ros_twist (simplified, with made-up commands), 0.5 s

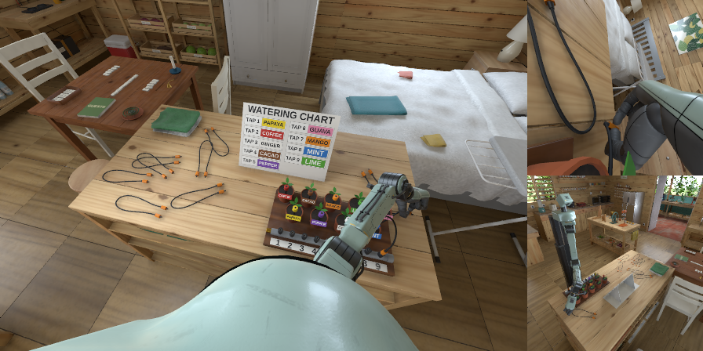R 638 -459 853, -30 -41 -86, 75 -66 5, 2, tips 22 40 129, 25 67 131, 8 54 76, -13 52 67. Base. Camera 103 18 1628, 59 15 -79, 25 -97 0

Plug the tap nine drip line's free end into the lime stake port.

twist: {linear: {x: -0.003, y: -0.008, z: 0.069}, angular: {x: 0.41, y: -0.30, z: 0.10}}
gripper: {position: 0.000}
thumb: {thumb_x: 0.001, thumb_y: 0.007, thumb_z: -0.003}
index: {index_x: 0.000, index_y: -0.006, index_z: -0.003}
middle: {middle_x: 0.000, middle_y: 0.000, middle_z: 0.000}
ring: {ring_x: 0.000, ring_y: 0.000, ring_z: 0.000}
cmd_vel: {linear: {x: 0.000, y: 0.000}, angular: {z: 0.000}}
